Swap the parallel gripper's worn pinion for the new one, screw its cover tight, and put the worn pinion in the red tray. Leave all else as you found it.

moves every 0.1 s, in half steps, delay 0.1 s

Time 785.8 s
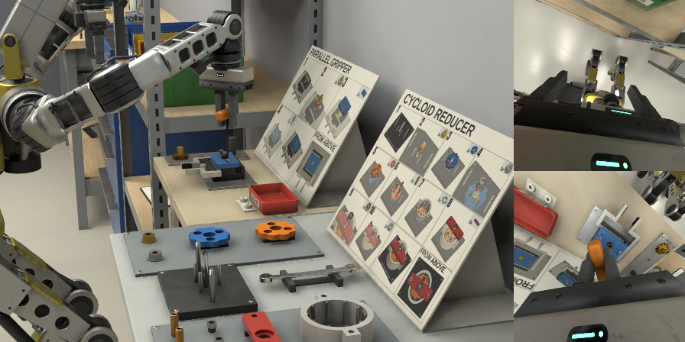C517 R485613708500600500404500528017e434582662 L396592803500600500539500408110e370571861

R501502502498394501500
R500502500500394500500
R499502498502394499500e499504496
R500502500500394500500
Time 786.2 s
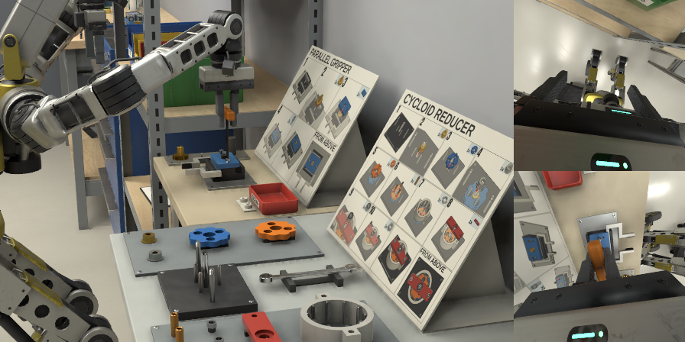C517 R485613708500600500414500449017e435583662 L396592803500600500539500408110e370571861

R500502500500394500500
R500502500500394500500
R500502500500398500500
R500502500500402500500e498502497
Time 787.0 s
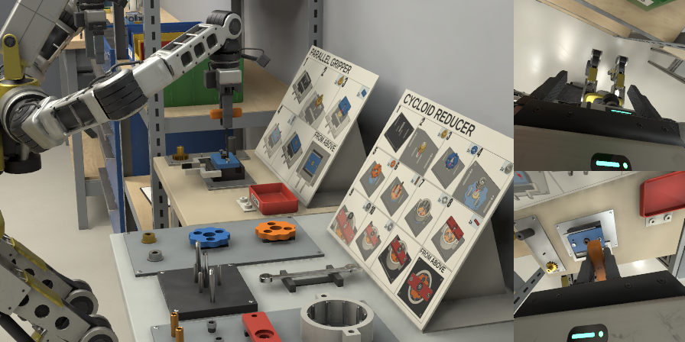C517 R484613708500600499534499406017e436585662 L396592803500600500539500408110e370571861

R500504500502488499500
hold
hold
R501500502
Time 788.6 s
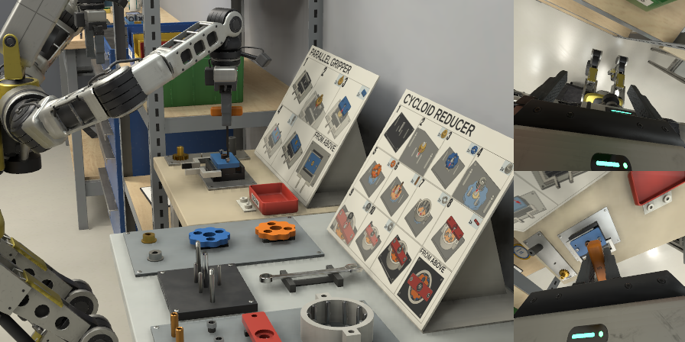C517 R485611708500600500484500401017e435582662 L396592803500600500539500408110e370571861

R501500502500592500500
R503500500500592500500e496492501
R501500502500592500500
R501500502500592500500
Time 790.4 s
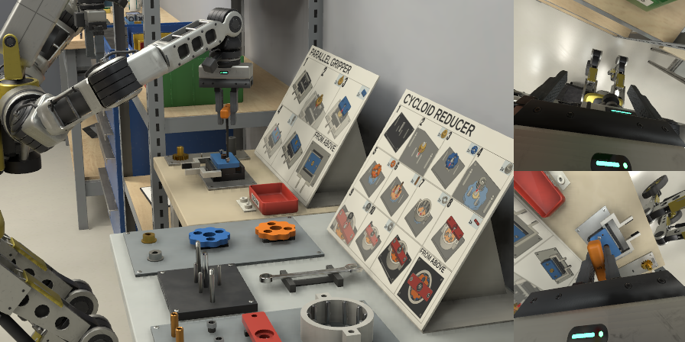C517 R485612708500600500401500513017e433579663 L396592803500600500539500408110e370571861

hold
R500504500
R500506500
hold
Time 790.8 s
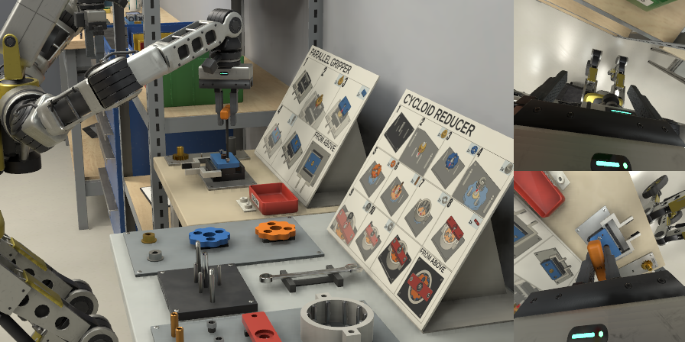C517 R485612708500600499401501513017e433579663 L396592803500600500539500408110e370571861

R500504500
hold
R500502500
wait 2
R502502499501486502500
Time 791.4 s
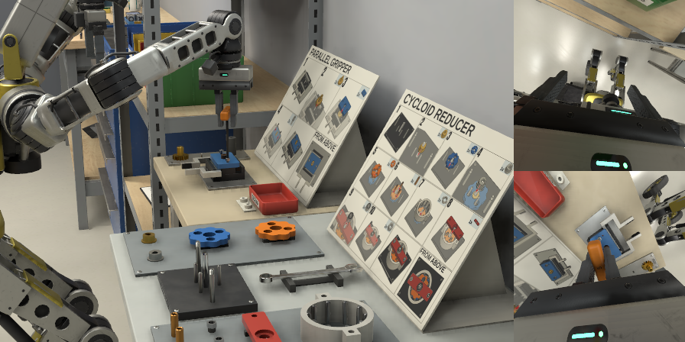C517 R485613708500600500401500513017e433580662 L396592803500600500539500408110e370571861

R502502499501466502500
R500502500500440500500
R498502501500418500500e502504499
R498502501500406500500
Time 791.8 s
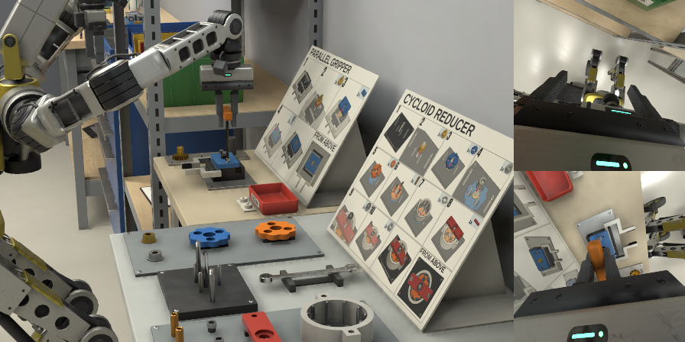C517 R485613708500600500404500470017e434581662 L396592803500600500539500408110e370571861

R498502501500402500500
R499502498500400500500e500506497
R499502498501400502500
R500502497501400502500
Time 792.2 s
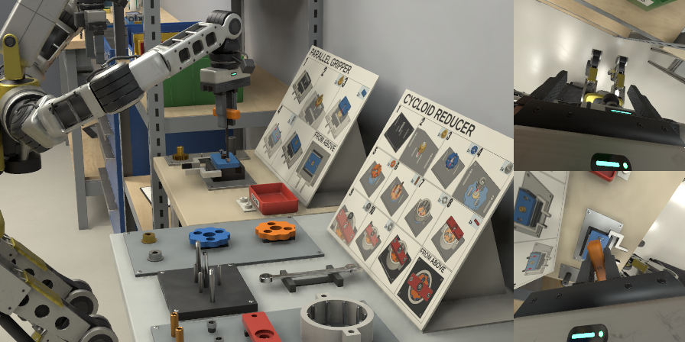C517 R484613708500600500443500418017e434582662 L396592803500600500539500408110e370571861

R499502498500400500500
R499502498500404500500e500504497
R499502498500410500500
R500502500500430500500
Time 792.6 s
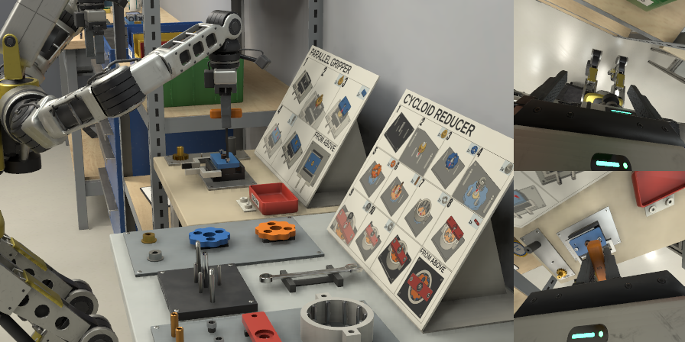C517 R484613708500600500522500402017e435584661 L396592803500600500539500408110e370571861

R500502500500456500500
R500502500500478500500
hold
hold
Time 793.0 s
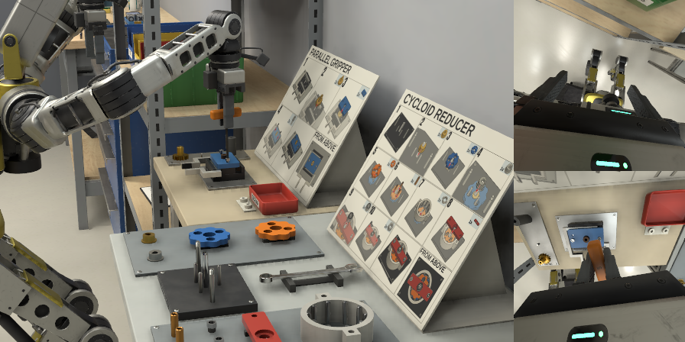C517 R484613707500600500542500409017e435585661 L396592803500600500539500408110e370571861

R500500500
R500498500
R500494500
R500492500
R500490500
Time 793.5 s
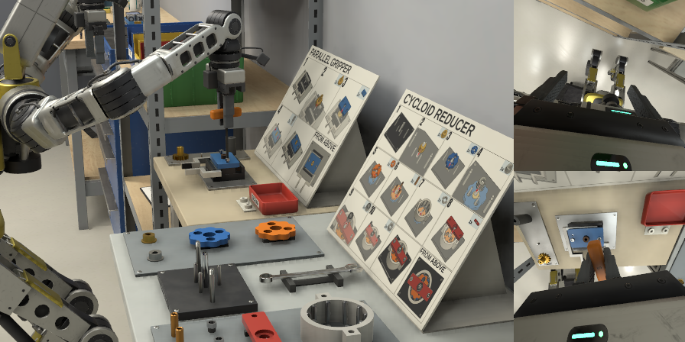C517 R484613707500600500542500409017e435584662 L396592803500600500539500408110e370571861

R500488500
R498488501500502500500
R500490503500506500500
R500490507500510500500
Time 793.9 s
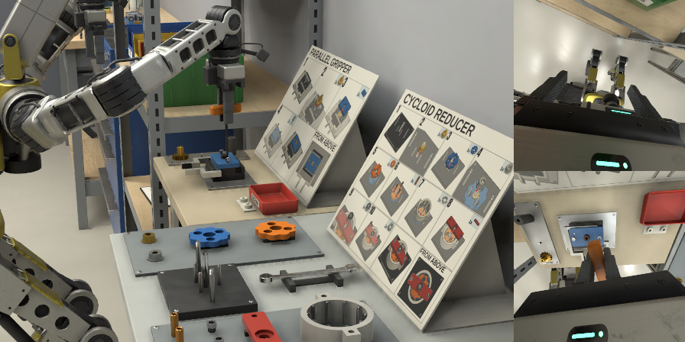C517 R484610708500600500541500409017e435583663 L396592803500600500539500408110e370571861

R502490513500516500500
R502490520500522500500
R501490526500526500500
R500490532500530500500e503480522
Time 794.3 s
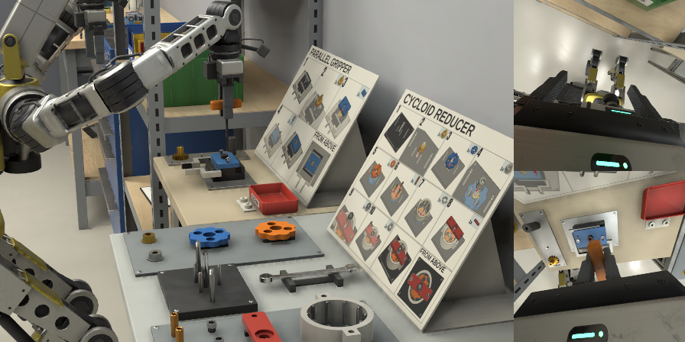C517 R484608711500600500528500404017e436581666 L396592803500600500539500408110e370571861

R499492537500534500500
R501494539500534500500
R502496538501534502500
R501498536501534502500
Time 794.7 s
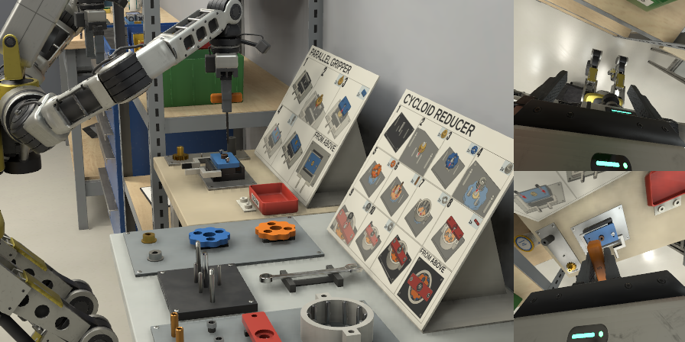C517 R484606719500600500503500400017e438577672 L396592803500600500539500408110e370571861

R501500536500536500500
R502500538500536500500
R501500539502534499500
R499500537502534499500
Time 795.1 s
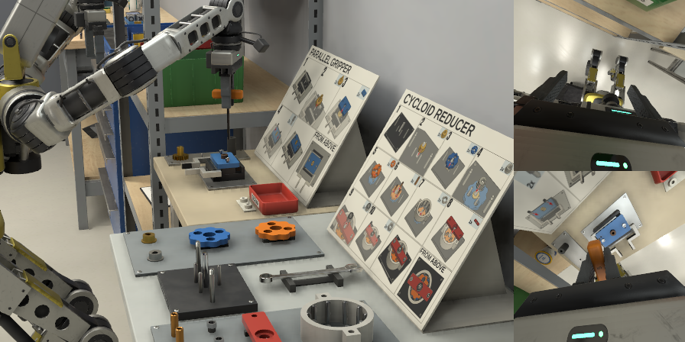C517 R485606727499600500475500403017e440575677 L396592803500600500539500408110e370571861

R499500537500534500500e502484528
R502502538500534500500
R502500538500536500500
R504502537501536502500
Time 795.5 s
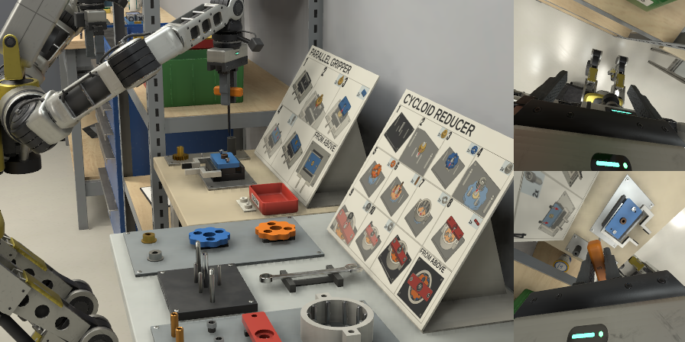C517 R485606736500600501451500413017e440572684 L396592803500600500539500408110e370571861

R502502538502534499500
R501502536502534499500
R498504536500534500500
R499506537500534500500
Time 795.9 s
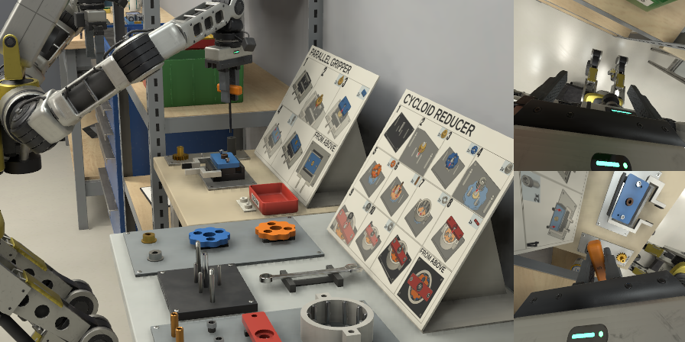C517 R485607744500600501429501430017e442571690 L396592803500600500539500408110e370571861

R501508539500536500500
R503508535501536502500
R501508536500534500500
R502512533500530500500e499492526
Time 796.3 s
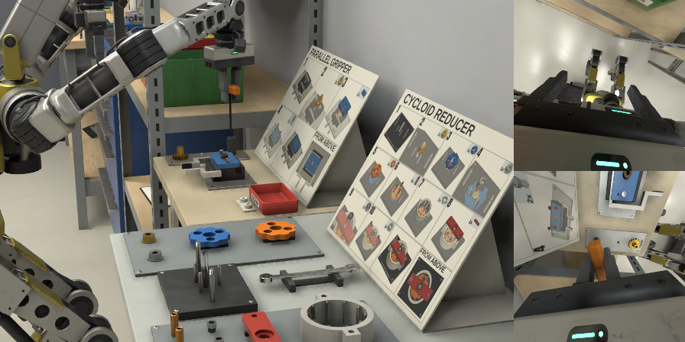C517 R485608752500600501412500452017e442570697 L396592803500600500539500408110e370571861

R500514524502528499500
R500514517502524499500
R499514513500516500500
R500510507500510500500
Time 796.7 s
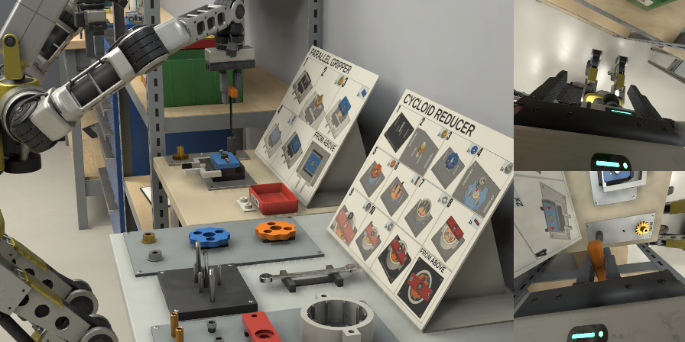C517 R485611757500600502405501470017e443570700 L396592802500600500539500408110e370571861

R501506502500508500500
hold
hold
hold
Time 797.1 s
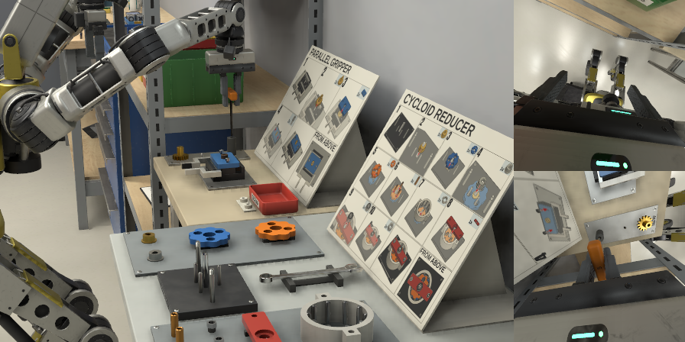C517 R485613758500600502403501474017e443570700 L396592803500600500539500408110e370571861

R499500498
R497502500
hold
R500504500
R502506499
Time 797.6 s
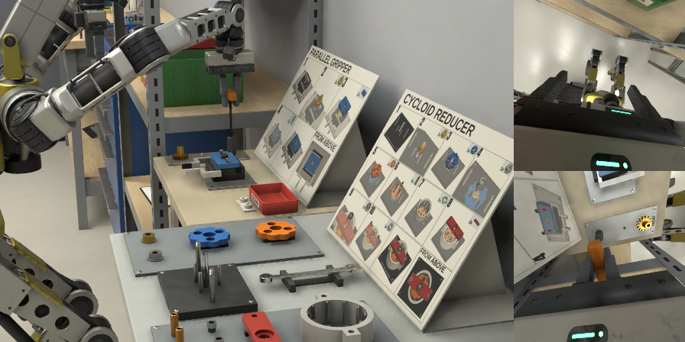C517 R485613758500600502403501474017e443570699 L396592803500600500539500408110e370571861

R500508500
R500508500
R500508500
R500510500
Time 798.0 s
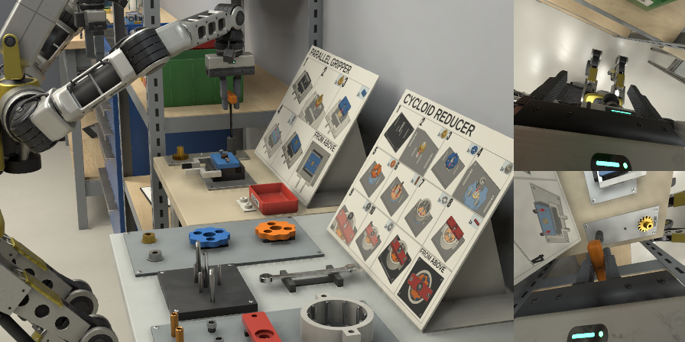C517 R485615758500600502403501474017e443571699 L396592803500600500539500408110e370571861

R500514500
R500518500
R500520500
R500520500
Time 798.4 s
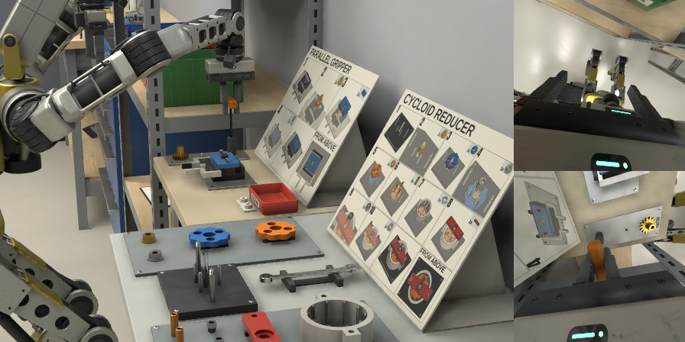C517 R485618758500600501403501474017e444572698 L396592803500600500539500408110e370571861

R500520500
R501518502
R501514502
R498510501
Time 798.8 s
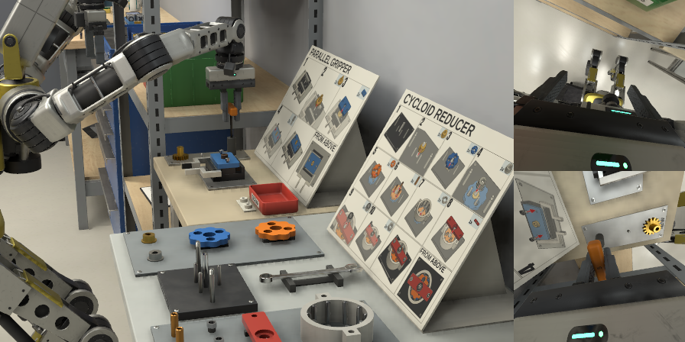C517 R485623758500600501403501474017e445573697 L396592803500600500539500408110e370571861

R498508501
R500506500
R500504500
hold
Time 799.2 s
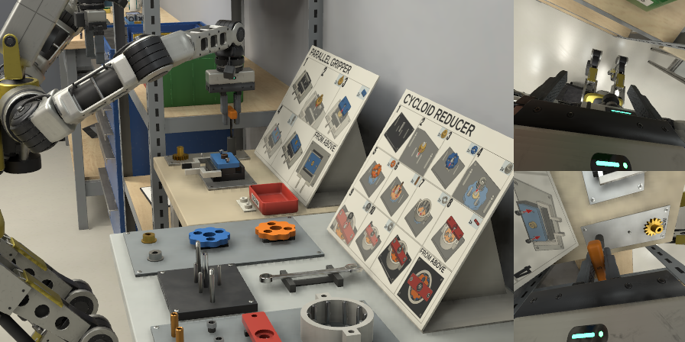C517 R485624758500600501403501474017e445574697 L396592803500600500539500408110e370571861

hold
R500500500500500500540
R500500500500500500540
R500500500500500500540
R500500500500500500517
